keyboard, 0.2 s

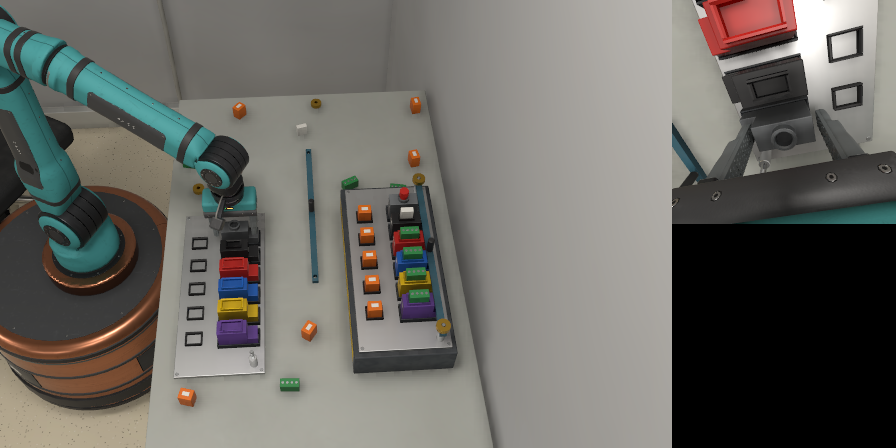R -222 1284 930, 0 100 0, -100 0 -6, 72. Camera 1338, 0 81 59, 100 0 0

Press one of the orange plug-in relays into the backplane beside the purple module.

> r8
